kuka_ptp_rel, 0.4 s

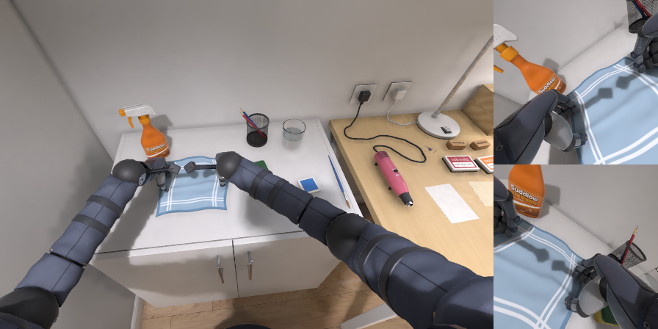R joints 40 3 -55 65 6 -60 56, 625 18 776, 3 9 -100, 100 -1 3, 39, tips 15 20 124, 21 74 125, 4 74 125, -12 75 122, -28 76 109. L joints 28 23 -33 78 20 -55 29, 626 199 777, 3 -8 -100, -100 0 -3, 40, tips 15 -19 125, 21 -74 126, 4 -74 126, -13 -75 122, -28 -76 109. Torso joints 738. Camera 126 -9 1444, 63 -7 -77, -11 -99 0

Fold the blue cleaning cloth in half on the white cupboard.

R: PTP_REL {A1 0.03, A2 -0.59, A3 -0.07, A4 -1.70, A5 -0.22, A6 1.15, A7 0.04}
R: GRIP(39.2)
L: PTP_REL {A1 0.03, A2 -0.35, A3 -0.12, A4 -1.05, A5 -0.10, A6 0.78, A7 -0.17}
L: GRIP(39.9)
